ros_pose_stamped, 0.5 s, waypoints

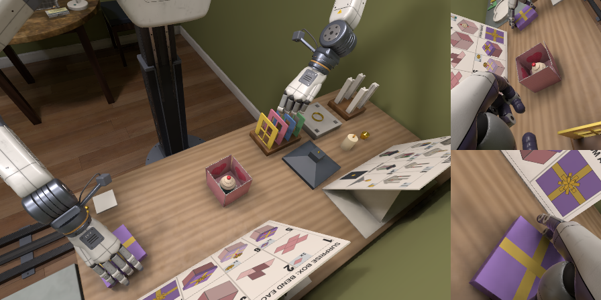R 543 -385 22, -7 -2 -100, 93 36 -7, 96, tips 15 0 124, 26 138 104, 3 122 123, -16 137 106, -34 114 95. L 471 206 220, 0 0 -100, -26 97 0, 15, tips 17 -25 106, 17 -68 108, 6 -44 74, -10 -40 66, -22 -39 60. Camera 796 -249 687, -48 36 -80, 50 86 8
right_pose: {position: {x: 0.5429, y: -0.3847, z: 0.0223}, orientation: {x: -0.564, y: -0.825, z: 0.029, w: 0.021}}
right_gripper: {position: 0.0960}
right_thumb: {thumb_x: 0.0152, thumb_y: 0.0003, thumb_z: 0.1237}
right_index: {index_x: 0.0255, index_y: 0.1376, index_z: 0.1037}
right_middle: {middle_x: 0.0035, middle_y: 0.1222, middle_z: 0.1228}
right_ring: {ring_x: -0.0163, ring_y: 0.1366, ring_z: 0.1061}
right_little: {little_x: -0.0341, little_y: 0.1139, little_z: 0.0955}
left_pose: {position: {x: 0.4713, y: 0.2062, z: 0.2202}, orientation: {x: 0.132, y: -0.991, z: -0.001, w: 0.001}}
left_gripper: {position: 0.0152}
left_thumb: {thumb_x: 0.0169, thumb_y: -0.0254, thumb_z: 0.1059}
left_index: {index_x: 0.0171, index_y: -0.0678, index_z: 0.1075}
left_middle: {middle_x: 0.0065, middle_y: -0.0435, middle_z: 0.0743}
left_ring: {ring_x: -0.0100, ring_y: -0.0403, ring_z: 0.0664}
left_little: {little_x: -0.0215, little_y: -0.0393, little_z: 0.0598}

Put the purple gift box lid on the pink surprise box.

right_pose: {position: {x: 0.5433, y: -0.3841, z: 0.0280}, orientation: {x: -0.564, y: -0.825, z: 0.029, w: 0.021}}
right_thumb: {thumb_x: 0.0153, thumb_y: 0.0033, thumb_z: 0.1242}
right_index: {index_x: 0.0257, index_y: 0.1379, index_z: 0.1035}
right_middle: {middle_x: 0.0033, middle_y: 0.1182, middle_z: 0.1243}
right_ring: {ring_x: -0.0162, ring_y: 0.1366, ring_z: 0.1061}
right_little: {little_x: -0.0345, little_y: 0.1148, little_z: 0.0946}
left_pose: {position: {x: 0.4713, y: 0.2063, z: 0.2203}, orientation: {x: 0.132, y: -0.991, z: -0.001, w: 0.001}}
left_gripper: {position: 0.0157}
left_index: {index_x: 0.0167, index_y: -0.0679, index_z: 0.1075}
left_middle: {middle_x: 0.0065, middle_y: -0.0435, middle_z: 0.0744}
left_ring: {ring_x: -0.0100, ring_y: -0.0410, ring_z: 0.0660}
left_little: {little_x: -0.0206, little_y: -0.0393, little_z: 0.0594}
